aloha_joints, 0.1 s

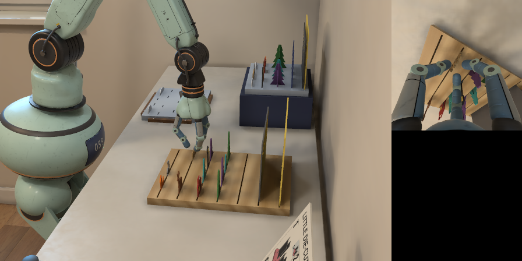R joints 11 25 122 3 26 -13, 386 -76 61, 0 0 -100, 100 -1 0, 24, tips 0 -20 146, 17 10 146, -17 10 146. Torso joints 282. Base. Camera 629 -1349 712, -17 89 -43, 98 17 -3
[0.186, 0.431, 2.127, 0.055, 0.458, -0.221, 0.17, 0.000, -0.020, 0.146, 0.017, 0.010, 0.146, -0.017, 0.010, 0.146, 0.282, 0.000, 0.000, 0.000]

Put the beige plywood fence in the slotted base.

[0.186, 0.466, 2.127, 0.059, 0.421, -0.225, 0.16, 0.000, -0.020, 0.146, 0.017, 0.010, 0.146, -0.017, 0.010, 0.146, 0.282, 0.000, 0.000, 0.000]
